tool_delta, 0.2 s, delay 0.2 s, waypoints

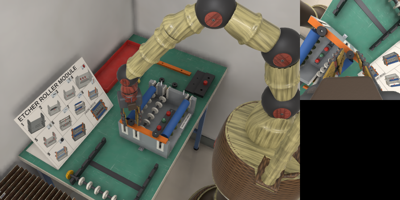R -75 1093 811, 0 100 0, -96 0 -26, 42. Base. Camera 1232, 0 76 65, 100 0 0

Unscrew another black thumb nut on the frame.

R500500500500500594500 B500500500
